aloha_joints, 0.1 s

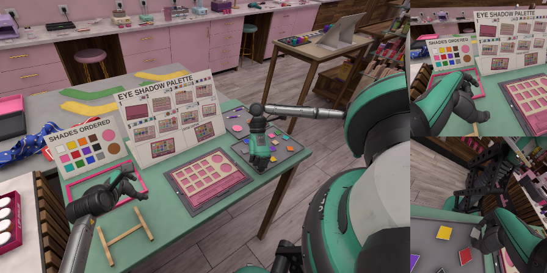R joints -3 60 -11 101 91 -98 -113, 276 -340 21, 0 0 -100, -63 78 0, 11, tips 15 28 124, 15 65 125, 7 44 68, -10 40 61, -21 40 55. L joints 65 40 -81 84 -90 34 -156, 539 31 107, -20 -53 -82, -94 35 0, 45, tips 15 -6 124, 15 -87 126, 6 -44 74, -10 -40 66, -22 -39 59. Torso joints 381. Base. Camera 171 262 658, 39 -65 -66, -85 -53 3
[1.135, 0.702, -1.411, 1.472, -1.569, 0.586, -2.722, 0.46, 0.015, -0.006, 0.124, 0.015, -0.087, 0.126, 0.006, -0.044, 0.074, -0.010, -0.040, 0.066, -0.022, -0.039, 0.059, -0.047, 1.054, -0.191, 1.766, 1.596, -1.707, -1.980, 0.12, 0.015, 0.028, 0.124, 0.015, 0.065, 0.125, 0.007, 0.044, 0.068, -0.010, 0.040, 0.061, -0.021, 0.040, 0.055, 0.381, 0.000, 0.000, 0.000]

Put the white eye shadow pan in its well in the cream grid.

[1.135, 0.702, -1.411, 1.472, -1.569, 0.586, -2.722, 0.46, 0.015, -0.006, 0.124, 0.015, -0.088, 0.126, 0.006, -0.044, 0.074, -0.010, -0.040, 0.066, -0.021, -0.039, 0.059, -0.047, 1.065, -0.180, 1.777, 1.610, -1.716, -1.971, 0.00, 0.015, 0.035, 0.123, 0.015, 0.059, 0.124, 0.007, 0.044, 0.066, -0.010, 0.041, 0.060, -0.021, 0.040, 0.053, 0.381, 0.000, 0.000, 0.000]
